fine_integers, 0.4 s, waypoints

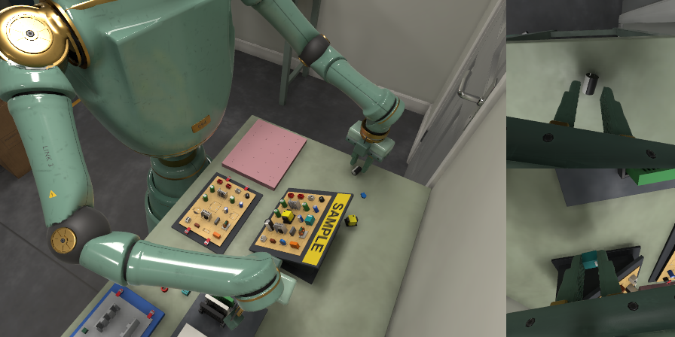R 505 -140 868, -10 38 -92, -96 -28 -1, 18. L 471 289 840, 0 -1 -100, 100 -5 0, 27. Base. Camera 648 -369 1585, -41 47 -79, 74 67 1
50494,-14015,86787,-22795,17148,4677,1818,47054,28880,84014,22805,21584,-131,2731,0,0,0

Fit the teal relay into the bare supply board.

41078,-17153,87894,-17699,21623,3804,1353,47022,28846,84064,22808,21584,-108,2731,10,-15,0
